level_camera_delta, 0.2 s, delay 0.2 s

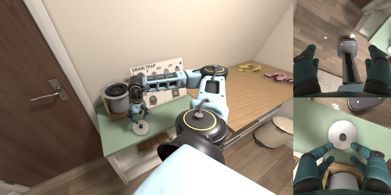R -46 481 372, 0 100 0, -73 0 -68, 37, tips 19 -27 131, 19 27 131, -19 27 131, -19 -27 131. L -403 236 52, 0 100 0, 57 0 82, 112, tips 19 66 131, 19 -66 131, -19 -66 131, -19 66 131. Base. Head -56 41. Camera 568, 0 66 75, 100 0 0

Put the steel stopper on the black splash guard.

R502520498500500500499t500500500i500500500m500499500 L500500500500500500500 B500500500
